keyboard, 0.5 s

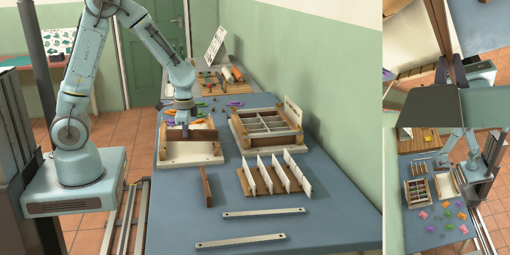R -49 479 1101, -1 100 0, -12 -1 -99, 13. Base. Camera 603, -3 39 92, 100 7 0

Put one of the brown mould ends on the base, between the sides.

> a13 f17 w19 q9 x13
